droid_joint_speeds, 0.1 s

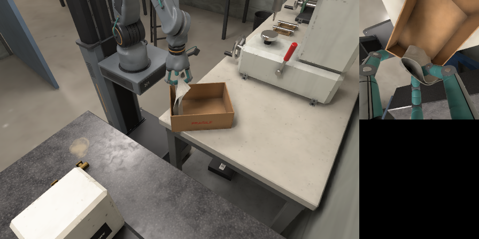R joints 13 13 127 -12 47 22, 406 -83 186, 0 0 -100, 68 -74 0, 45, tips 0 -76 145, 7 -3 131, -7 -4 131. Torso joints 496. Camera 866 -655 771, -43 53 -73, 80 60 -3

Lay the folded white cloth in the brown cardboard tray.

[-0.19, 0.25, -0.06, 0.06, -0.22, 0.25, 0.70, 0.000, 0.004, 0.009, 0.000, 0.000, 0.000, 0.000, 0.000, 0.000, 0.000]
